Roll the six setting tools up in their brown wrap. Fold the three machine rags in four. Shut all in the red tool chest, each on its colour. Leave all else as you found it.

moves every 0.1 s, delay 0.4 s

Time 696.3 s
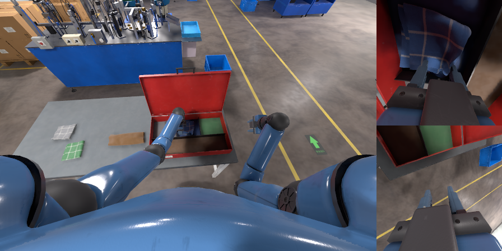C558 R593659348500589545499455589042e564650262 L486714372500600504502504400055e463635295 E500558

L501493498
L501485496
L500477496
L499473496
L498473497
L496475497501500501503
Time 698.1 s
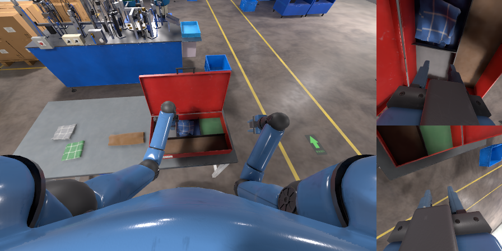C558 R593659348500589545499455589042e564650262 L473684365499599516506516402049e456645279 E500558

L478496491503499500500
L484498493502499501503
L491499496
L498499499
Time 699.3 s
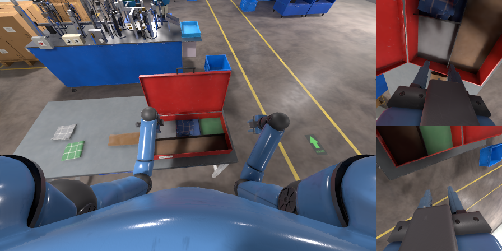C558 R593659348500589545499455589042e564650262 L453678357496597525510526404048e449649267 E500558

B500502500
B500506500
B500511501
B500516502
B500521502
B500525502
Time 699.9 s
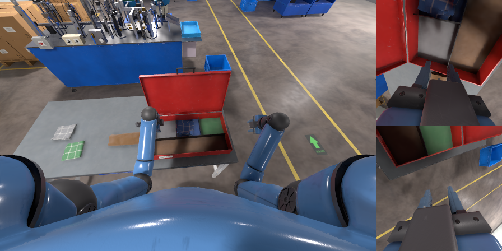C558 R593659348500589545500455589042e564650262 L452678357496597525510525404043e449649267 E500558

B500529502
B500533502
B500536503
B500540503
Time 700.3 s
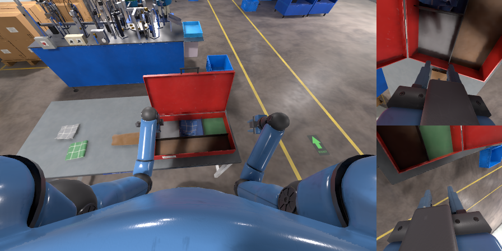C558 R593659348500589545500455589042e563650262 L452678357496597525510525404043e449649267 E500558

B500544503
B499547504
B499550504
B500553504
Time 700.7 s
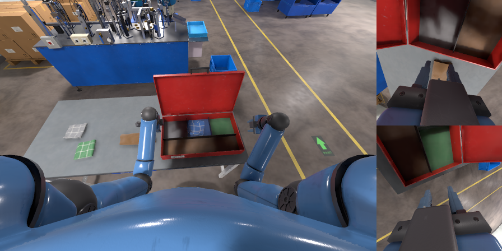C558 R593659348500589545500455589042e563650262 L452678357496597525510525404043e449649267 E500558

B500555504
B500558505
B500560505
B499562505
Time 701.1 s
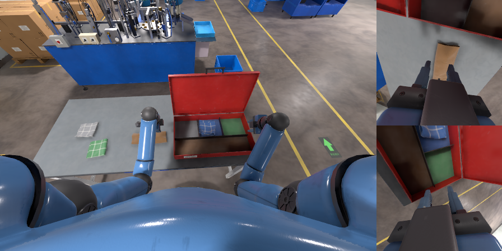C558 R593659348500589545499455589042e564650262 L452678357496597525510525404043e449649267 E500558

B499563505
B500563505
B500564505
B499565505
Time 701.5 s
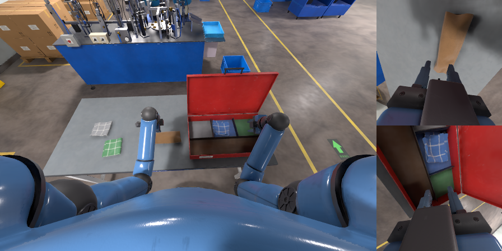C558 R593659348500589545500455589042e564650262 L452678357496597525510525404043e449649267 E500558

B499565505
B500565505
B500565505
B500563505
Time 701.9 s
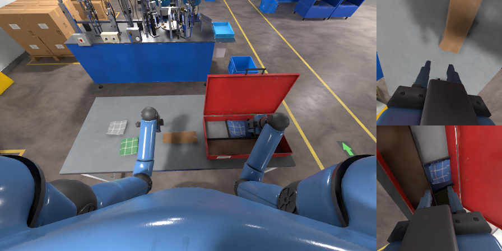C558 R593659348500589545499455589042e564650262 L453678357496597525510526404043e449649267 E500558

B500562505
B500560505
B499558504
B499556504
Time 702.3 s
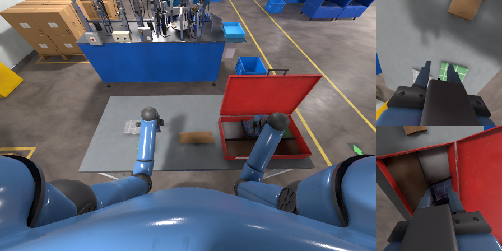C558 R593659348500589545499455589042e564650262 L453678357496597525510525404043e450649267 E500558

B500554504
B500552504
B500549504
B500545504
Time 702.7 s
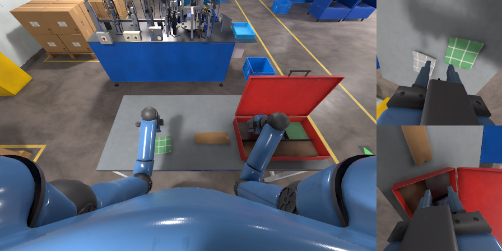C558 R593659348500589545499455589042e564650262 L453678357497597525510525404043e450649266 E500558

B500542503
B499538503
B499534503
B500530503
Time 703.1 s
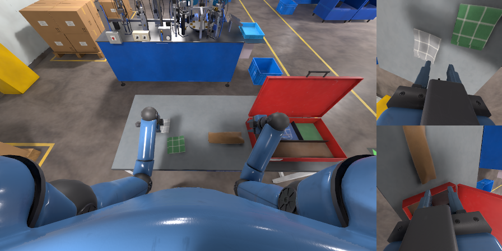C558 R593659348500589545499455589042e564650262 L453678357497597525510525404043e450649267 E500558

B500527502
B500522501
B500518501
B500513501
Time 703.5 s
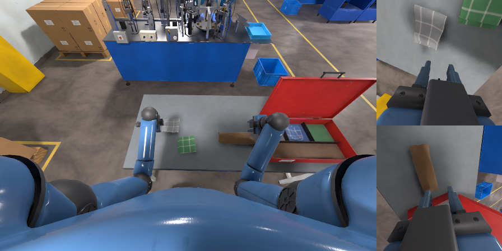C558 R593659348500589545499455589042e564650262 L453678357497597525510525404043e450649267 E500558

B500509501
hold
hold
hold
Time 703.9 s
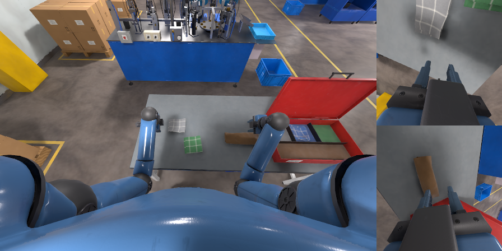C558 R593659348500589545499455589042e565650262 L453678357497597525510525404043e450649267 E500558

hold
hold
hold
R490502498499500500500 L503501501
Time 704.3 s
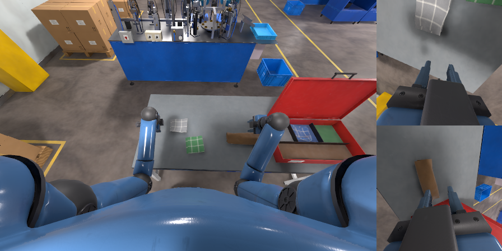C558 R593659348500589545499455589042e564650262 L453678357497597525510525404043e450649267 E500558

R481506496498500500500 L507502502499501500500
R474508494497499500500 L511503503499502500500
R469509494497499500500 L513505503499502500500
R467511492496499499500 L513506503498502500500
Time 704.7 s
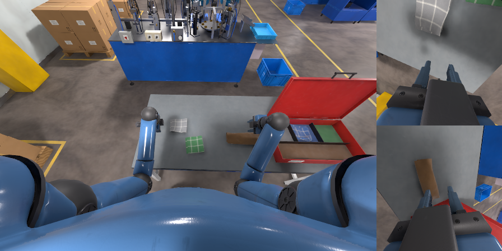C558 R593659348500589545499455589042e564650262 L453678357496597525510525404043e450649267 E500558

R466513491496499499500 L513506504498502499500
R467514492497499500500 L512507505499502499500
R468514493497499500500 L512507505499503500500
R469514493496499500500 L512507505499503500500
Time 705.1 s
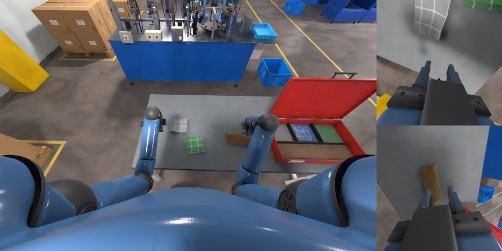C558 R582662346500591541499459591042e560651258 L457680358497597524508524403043e450649268 E500558

R469514493496499500500 L511508505498502500503
R470516493496499500500 L511508504498502500500
R470517493496499500500 L511508504499502500500
R471517493497499501500 L512509504499502499500
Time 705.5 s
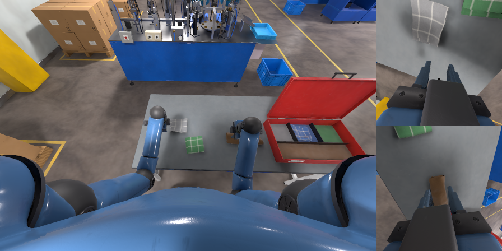C558 R568668342501593536497464593042e557652252 L463683360498598522504522402043e452648271 E500558

R471518492497499500500 L512509504499502499495
R470518492496498500500 L511509504499502500500
R471518492496498500500 L511510505498502500500
R472518492496499500500 L511511505498501500505
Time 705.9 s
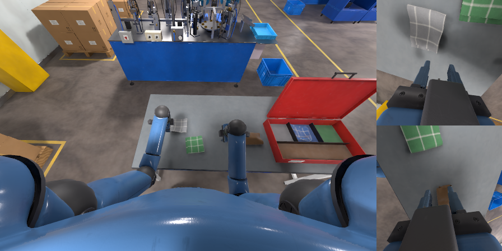C558 R554675339501595530496470595042e556652249 L468687362499598519501519402046e454647274 E500558

R472518492495499501500 L510511504498501500500
R473519492495498501500 L510512504498501500500
R474521492495498501500 L511513505497501499500
R474523492495498501500 L511515505
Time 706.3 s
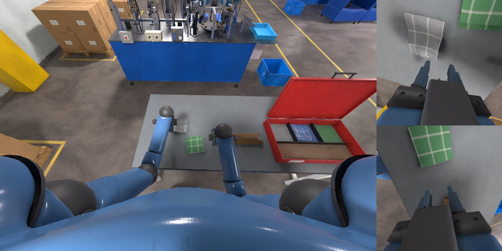C558 R541684336501597525493475597042e556652247 L473691364500599517498517401041e455646277 E500558

R475524493496498500500 L509515505498500500500
R477522493496499500500 L508514505497500500500
R480519493496499501500 L507512503
R485514495497499501500 L505509503499501500500
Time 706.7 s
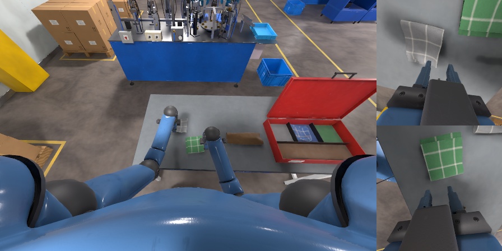C558 R529693332500598517491483598042e555652248 L478697367500599513497513401041e457644281 E500558

R490510496498499500500 L504506502499501500500
R494505498
hold
hold
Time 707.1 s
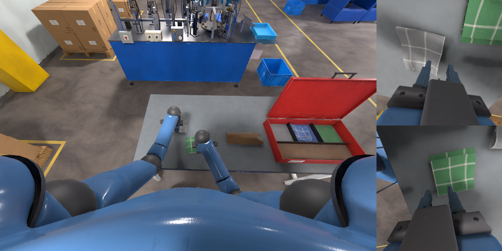C558 R518703329500599511489489599042e553652251 L481704368500600509497509400041e459641286 E500558

hold
R500503500 L499504501
R499507500 L499509501
R499511500 L499513501
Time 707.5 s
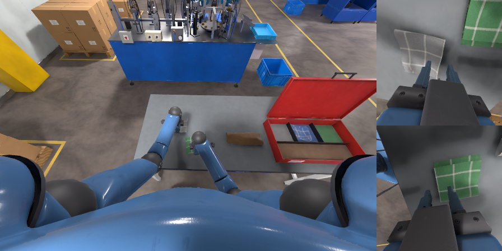C558 R515706328500600509488491599042e552652252 L482705369501600508496508400041e460641287 E500558

R499513501 L499515501
R499513501 L499514501
R499512500 L500512502
R499509499 L500509502
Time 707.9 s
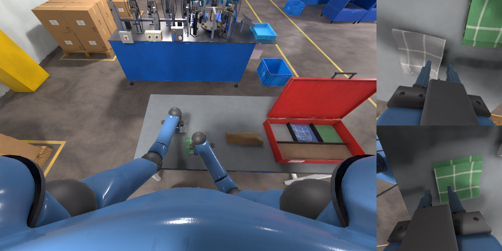C558 R515708328500600509488491599042e552652252 L482708369501600508496508400041e460640288 E500558

R499506499 L500506501
L499503500
hold
hold
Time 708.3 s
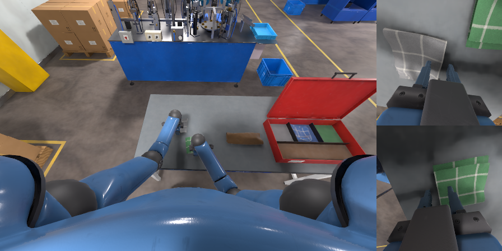C558 R515714328500600509488491599042e552652252 L482714370501600508496508400041e460639289 E500558

R500500500
hold
R500501500 L500501499
L500502500
R500502501 L500502500
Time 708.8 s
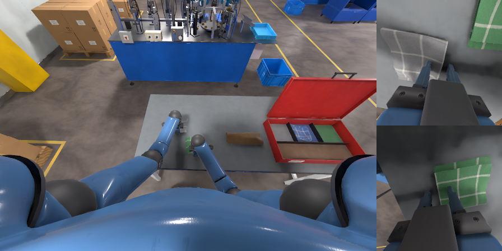C558 R514715328500600509488491599042e552652252 L481715370501600508496508400041e460639290 E500558

R500502501 L500502500
R500502500 L500503500
R500502500
R500502500
R500502501499500501494 L500503500500499500495
